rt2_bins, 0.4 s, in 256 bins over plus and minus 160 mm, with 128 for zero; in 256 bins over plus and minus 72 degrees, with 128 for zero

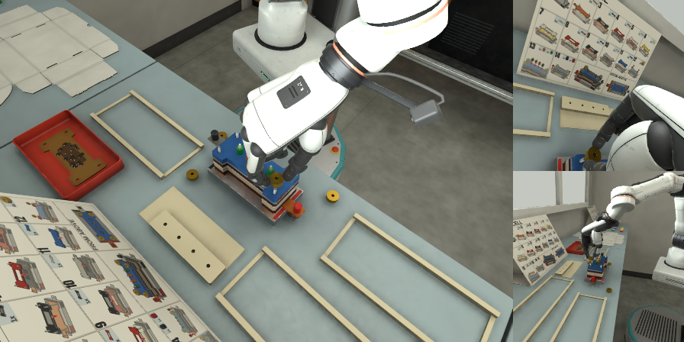R 441 528 132, -1 -2 -100, 97 -25 -1, 8, tips 22 47 176, 22 88 178, 10 64 89, -15 61 80, -31 60 72. Base. Camera 632 753 561, -32 -48 -82, -85 53 2

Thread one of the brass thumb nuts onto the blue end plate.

0 130 129 119 128 128 129 255 127 127 128 128 128 128 128 128 128 128 128 128 128 128 128 128 128 128
